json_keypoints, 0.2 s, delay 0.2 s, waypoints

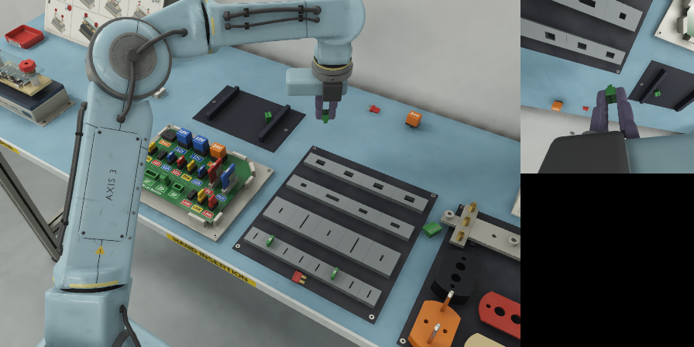R 628 -55 129, 1 0 -100, -49 87 -1, 12. Camera 12 -327 703, 55 39 -74, 53 -84 -5
{"arm": {"points": [627.1, -54.7, 249.0, 636.1, -68.7, 129.1, 620.7, -41.1, 128.9]}}

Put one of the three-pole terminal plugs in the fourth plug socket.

{"arm": {"points": [530.6, 35.5, 252.6, 539.0, 30.0, 132.7, 522.4, 41.1, 132.6]}}
